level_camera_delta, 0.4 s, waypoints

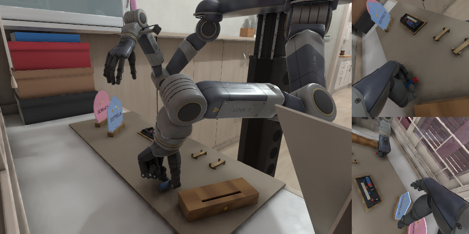R -178 117 761, 0 100 0, -33 0 -94, 96, tips 15 -12 123, 21 106 124, 4 106 125, -13 107 122, -28 104 102. L -14 312 412, 12 98 -17, 56 -21 -80, 3, tips 18 -33 106, 19 -58 108, 6 -44 72, -10 -40 64, -21 -40 57. Base. Camera 328, 0 32 95, 100 -2 0

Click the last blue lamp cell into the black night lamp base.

R500500500t500500500 L489476543502471502497t500495499i500504498m500500499r500500499l500500499 B500500500
